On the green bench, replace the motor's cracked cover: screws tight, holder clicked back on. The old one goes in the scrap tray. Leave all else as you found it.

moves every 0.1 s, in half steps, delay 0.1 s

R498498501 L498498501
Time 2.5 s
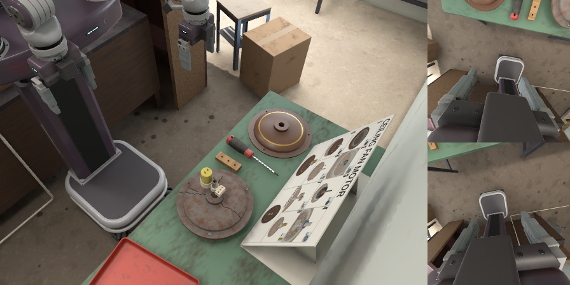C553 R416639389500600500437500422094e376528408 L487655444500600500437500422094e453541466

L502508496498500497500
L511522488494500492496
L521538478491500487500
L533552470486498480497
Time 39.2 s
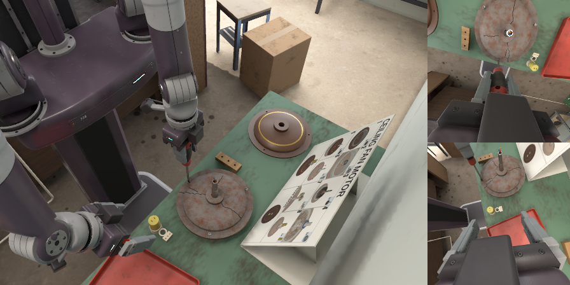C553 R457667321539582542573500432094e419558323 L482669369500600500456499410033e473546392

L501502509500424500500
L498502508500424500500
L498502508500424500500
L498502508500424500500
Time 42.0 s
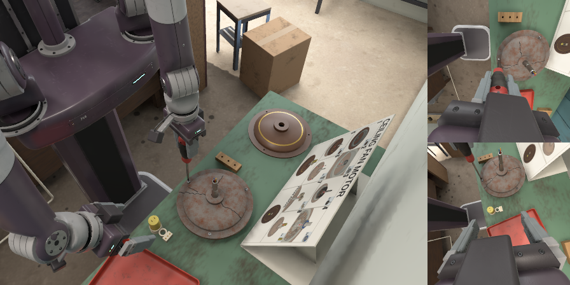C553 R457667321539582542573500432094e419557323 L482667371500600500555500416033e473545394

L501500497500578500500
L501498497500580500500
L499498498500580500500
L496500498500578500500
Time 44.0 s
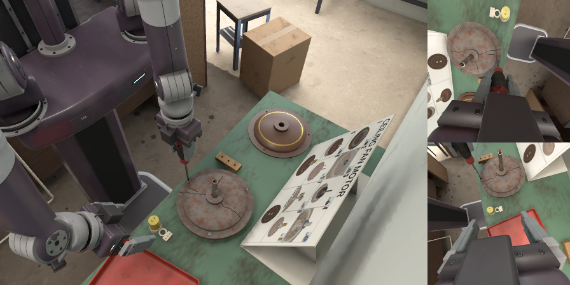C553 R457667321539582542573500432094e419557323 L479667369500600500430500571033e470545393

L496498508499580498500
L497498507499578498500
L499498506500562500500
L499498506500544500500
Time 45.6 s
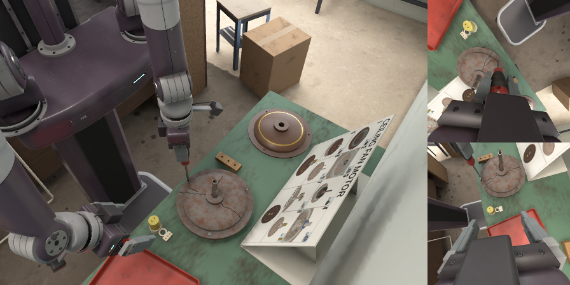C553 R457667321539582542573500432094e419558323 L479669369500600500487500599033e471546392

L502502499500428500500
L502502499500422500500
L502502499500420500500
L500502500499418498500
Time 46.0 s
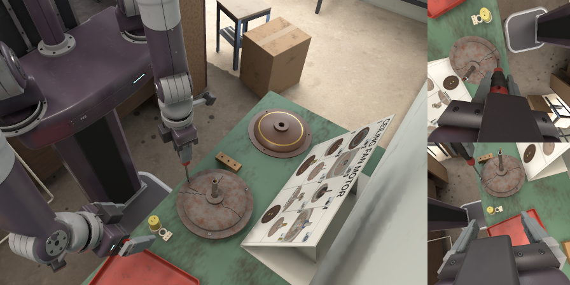C553 R457667321539582542573500432094e419558323 L479669369500600500440500580033e471547392

L502502499499418498500
L506502501498420501500
L506502501498420501500
L503502501499420498500
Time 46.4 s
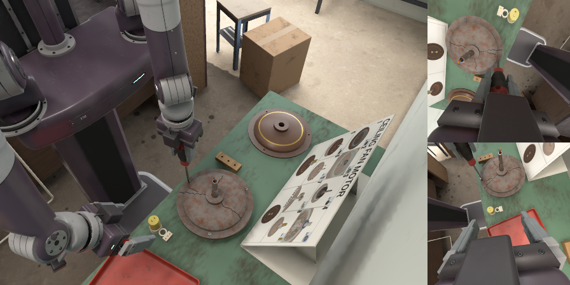C553 R457667321539582542573500432094e419558323 L480669368499600500406499533033e472547392

L502502503499418498500
L502502503499418498500
L506502505498420501500
L506504505498420501500
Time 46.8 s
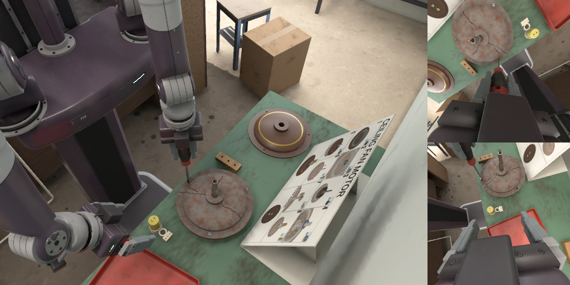C553 R457667321539582542573500432094e419558323 L481669368500600500403500475033e472547392

L505504504500418500500
L505504504502418499500
L505504507500420500500
L503504508499420498500
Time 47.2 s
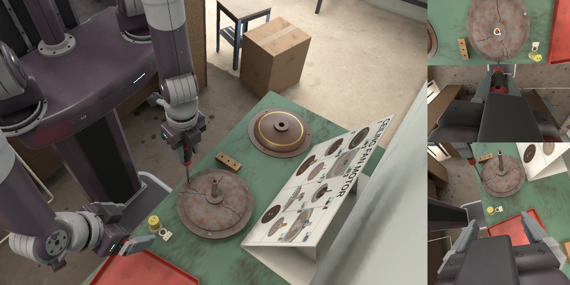C553 R457667321539582542573500432094e419558323 L482669368499600500434500425033e473547392

L501502509499420498500
L503502508500420500500
L500502507500418500500
L500502507500418500500
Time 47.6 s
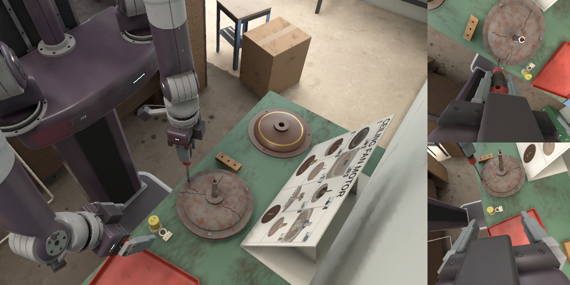C553 R457667321539582542573500432094e419558323 L482669369500600500486500401033e473547393

L500504507500420500500
L499504506500420500500
L499504506500420500500
L497504507500420500500
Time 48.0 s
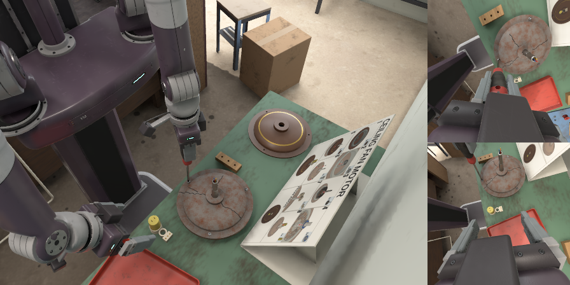C553 R457667321539582542573500432094e419558323 L482669370500600500543500410033e473546393

L493504507499418498500
L493504507499418498500
L497504507498420501500
L498504504499420503500
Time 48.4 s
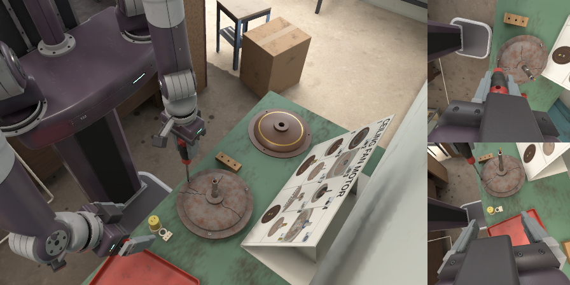C553 R457667321539582542573500432094e419558323 L481669371501600500586499449033e472546394

L495504503500422500500
L497504502500436500500
L497504502500452500500
L498500501500474500500
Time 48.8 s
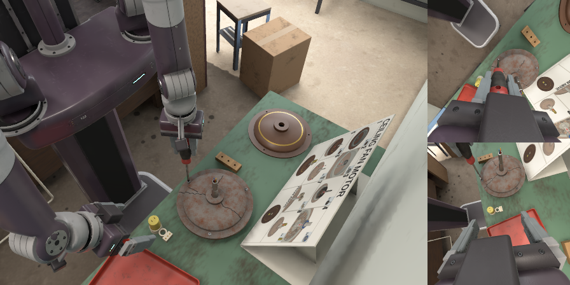C553 R457667321539582542573500432094e419558323 L481669371500600500600500497033e472546393

L499496503
L501492502
L499490503499498498500
L498492504
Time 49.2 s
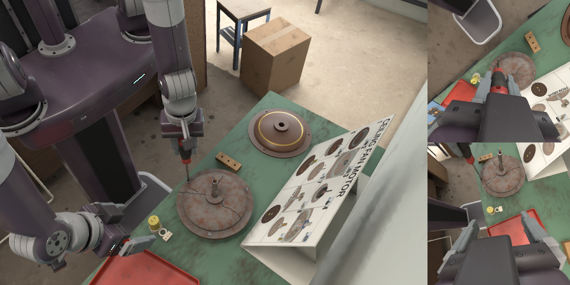C553 R457667321539582542573500432094e419557323 L481668371500600500600500505033e472545394

hold
hold
hold
L500500500500516500500
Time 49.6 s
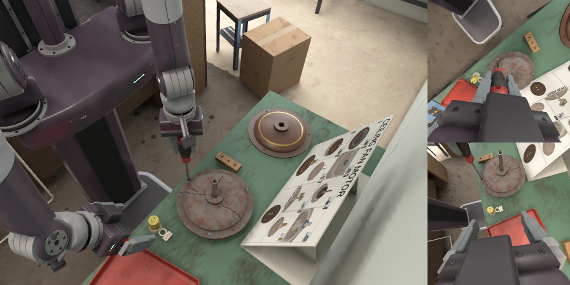C553 R457667321539582542573500432094e419557323 L481668371501600500600499505033e472545394

L501500502500536500500
L503498505498556501500
L503498505498570501500
L503498501500578500500
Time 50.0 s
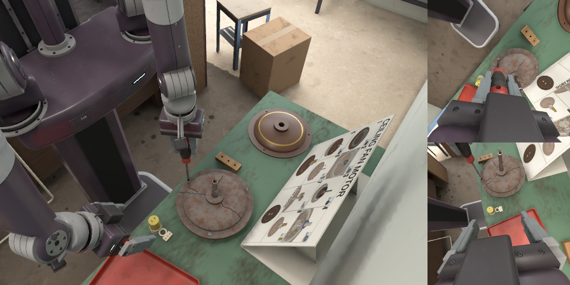C553 R457667321539582542573500432094e419557323 L481668371500600499597500475033e472545394

L504500499500580500500
L503500498500578500500
L502498499500578500500
L502498499500580500500
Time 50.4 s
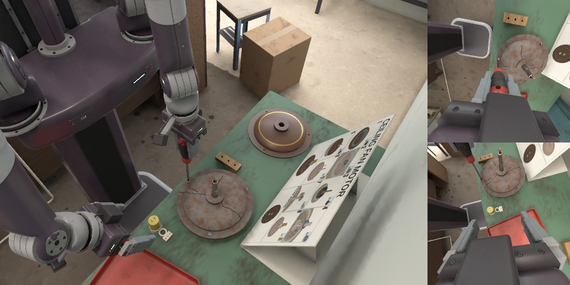C553 R457667321539582542573500432094e419557323 L482668371500600500567500426033e473545394

L501498497500580500500
L501498497500578500500
L501496497500578500500
L499498498500580500500
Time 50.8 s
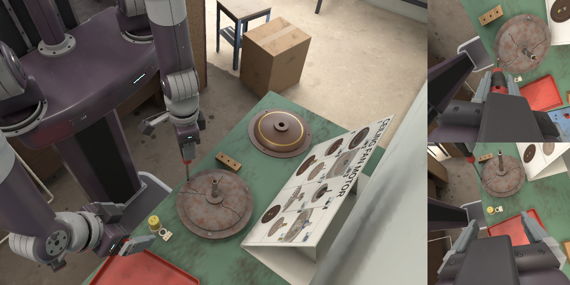C553 R457667321539582542573500432094e419557323 L482668370500600500514500401033e473546394

L498498497500580500500
L498500497500578500500
L496498498500578500500
L496498498500580500500
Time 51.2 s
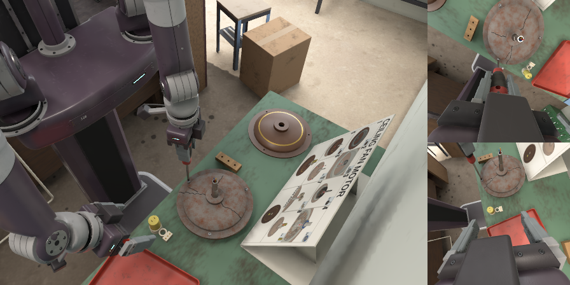C553 R457667321539582542573500432094e419557323 L482668369500600500457500410033e472546393

L498498501498580501500
L498498501498580501500
L494498502499580498500
L494498502499578498500
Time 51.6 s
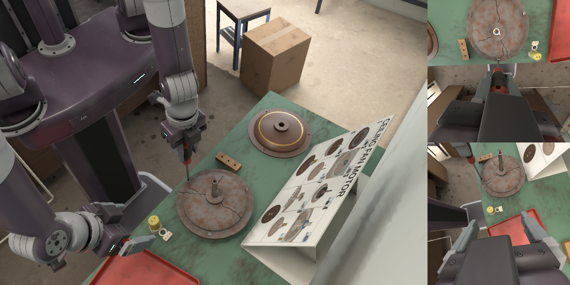C553 R457667321539582542573500432094e419557323 L482668368500600500414499449033e472546393

L496498501500578500500
L496498501500578500500
L496498501500580500500
L495498503500580500500
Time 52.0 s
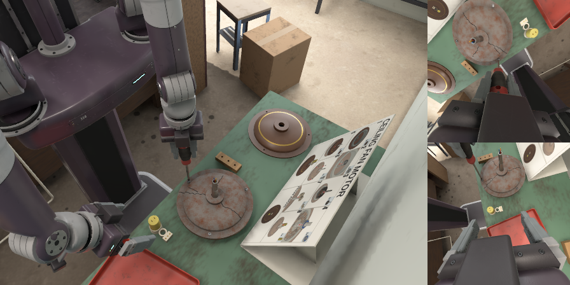C553 R457667321539582542573500432094e419557323 L480668368500600500400500505033e471546393

L496498505500580500500
L493498507499580498500
L493498507499578498500
L496498505500578500500
